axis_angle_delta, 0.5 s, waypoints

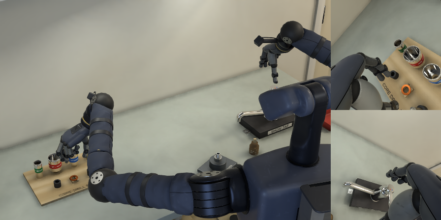R 640 -160 1171, 0 0 -100, 100 0 0, 96, tips 15 -12 123, 21 106 124, 4 106 125, -13 107 122, -28 104 102. L 580 535 974, 0 -1 -100, 6 -100 1, 46, tips 15 -16 124, 24 -77 125, 6 -78 125, -10 -40 66, -22 -39 59. Camera -918 562 2101, 82 -19 -54, -23 -97 -1

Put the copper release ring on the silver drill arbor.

right position: 0.0 0.0 0.0; rotation: 0.03 0.04 -1.00 0.7
left position: 0.1 1.4 0.0; rotation: 0.22 -0.12 0.97 1.6; thumb: 0.0 0.0 0.0; index: 0.0 -0.1 0.0; ring: 0.0 0.0 0.0; little: 0.0 0.0 0.0
